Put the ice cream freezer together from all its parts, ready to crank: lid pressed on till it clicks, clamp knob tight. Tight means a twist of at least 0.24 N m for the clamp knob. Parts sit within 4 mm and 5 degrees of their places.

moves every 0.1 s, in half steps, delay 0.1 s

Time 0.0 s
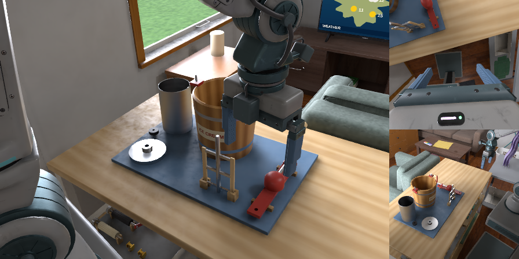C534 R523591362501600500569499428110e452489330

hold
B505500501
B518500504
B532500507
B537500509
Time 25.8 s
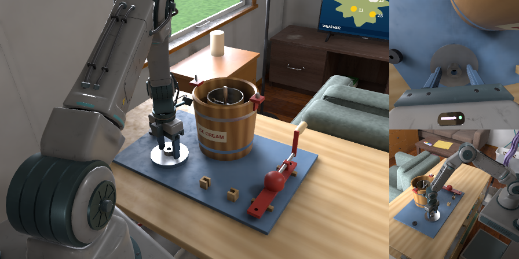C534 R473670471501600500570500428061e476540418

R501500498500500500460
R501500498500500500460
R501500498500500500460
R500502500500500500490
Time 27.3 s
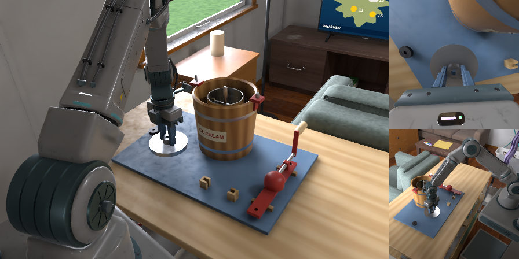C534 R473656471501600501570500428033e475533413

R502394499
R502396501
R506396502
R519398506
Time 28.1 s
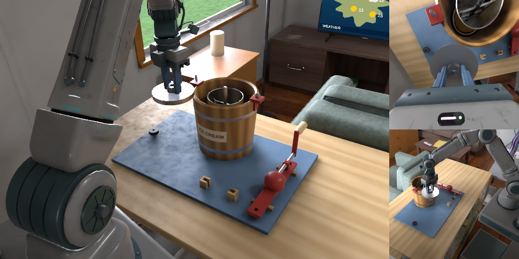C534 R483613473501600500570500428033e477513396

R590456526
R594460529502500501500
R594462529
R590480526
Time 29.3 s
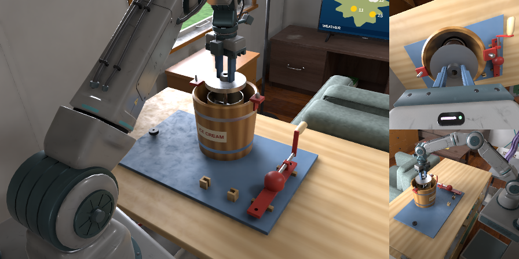C534 R519614484501600501570500428033e493529403

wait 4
R500510500500498500500
R500524500498498499500
R500530500e510516507
R499528502
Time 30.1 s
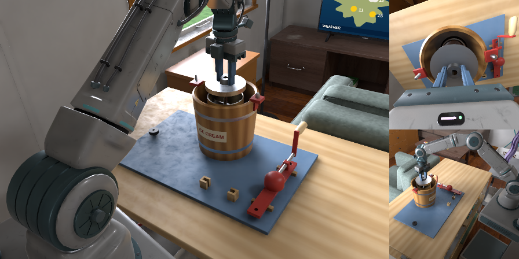C534 R519618484501600500570499429033e493530404

R500526500
R500526500
R500524500
R501520498
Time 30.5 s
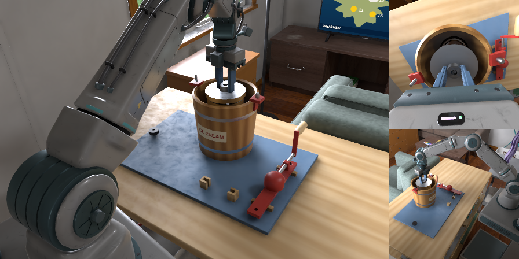C534 R519623484501600500570499429033e495533405

R501516498
R500516500
R500516500
R500518500
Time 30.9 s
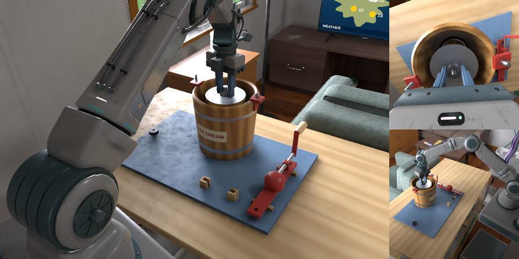C534 R519627484501600500570499429033e495534406

R500526500
R500530500
R501530498
R501528498
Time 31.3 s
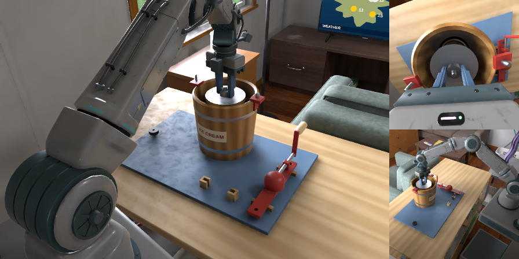C534 R519627484501600501570500429033e495535406

R501520498
R501510498
R500504500
R500498500
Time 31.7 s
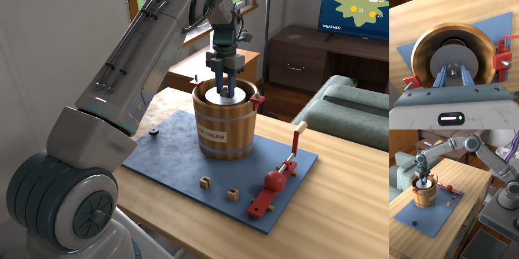C534 R519627484501600501570500429033e495534406

hold
hold
R501498498
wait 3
R501498498500500500523
hold
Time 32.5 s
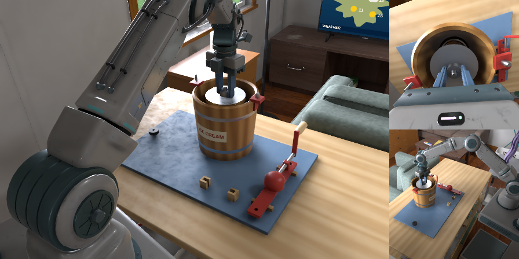C534 R519627484501600501570500429033e495534405

hold
hold
R500496500
R500472500498496499500
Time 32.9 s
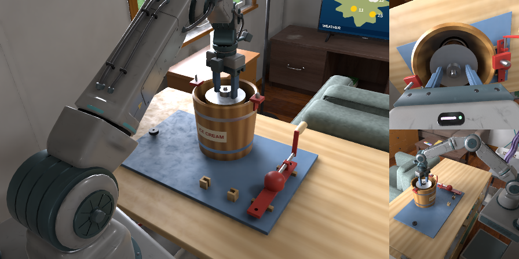C534 R519627484501600501570500429056e495534405

R503444497500492500500
R509430484500482500500
R519436462500472500506
R532468439499466502500
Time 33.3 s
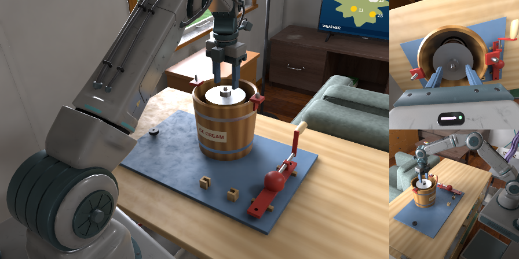C534 R520615481501600500577499436057e495527400

R542500420499462502504
R546522413500464500500
R546530411500468500504
R546532411498470499500
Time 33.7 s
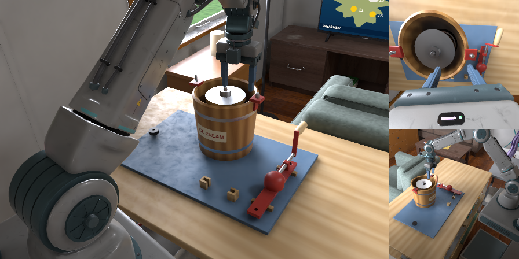C534 R529616464501600501591499459070e501520387

R546532413500470500504
R546534413500468500500e534490445
R546538413500468500506
R542550418500466500500
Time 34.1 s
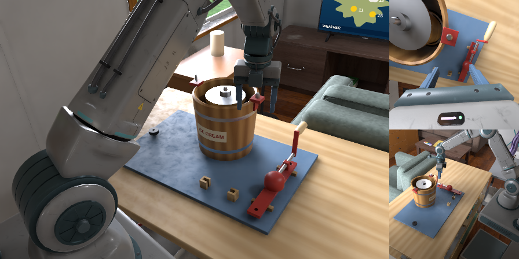C534 R539623445501600501598499482080e508517376

R538562426500462500500
R530576440498464499500
R523586455498466499500
R515586471500470500500
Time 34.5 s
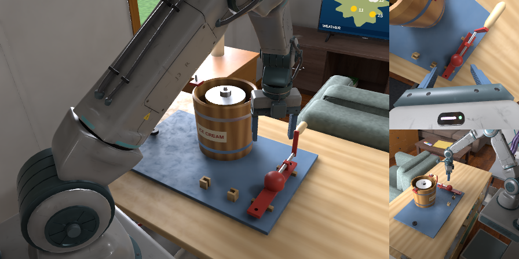C534 R546638430501600500600499508080e517522371

R509578484500476500500
R504560493500484500500
R503542497500490500500
R501520498
